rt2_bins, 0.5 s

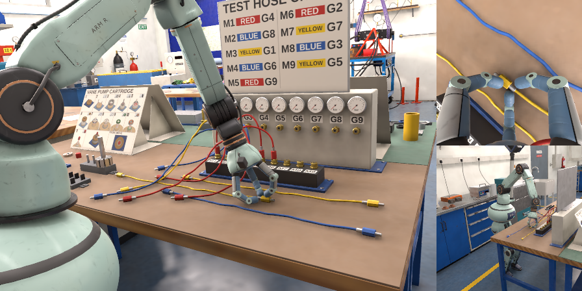R 435 -196 807, 1 -41 -91, -2 91 -41, 21, tips 0 -19 131, 16 10 132, -16 9 132. Base. Camera -315 -592 1179, 80 55 -25, 55 -83 -9

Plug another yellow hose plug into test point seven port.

0 128 128 128 128 128 128 255 128 130 128 122 124 129 134 125 129 128 128 128
